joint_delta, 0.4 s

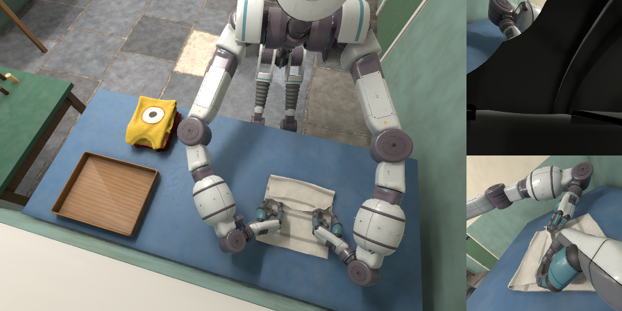R joints 102 23 -81 54 140 -92 -29, 726 -20 35, -86 17 -47, 21 98 -3, 16, tips 21 32 153, 23 84 155, 9 54 93. L joints 113 21 -110 35 149 -113 -53, 742 201 34, -86 13 -49, 7 99 14, 17, tips 21 -32 153, 23 -84 155, 8 -54 93. Torso joints 350. Base. Camera 952 -145 1053, -39 -6 -92, -11 99 -2

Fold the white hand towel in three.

R525500505499452525464503t500498500i500502500m500500500 L521504517506468549458503t500502500i499498500m500500500 B500500500
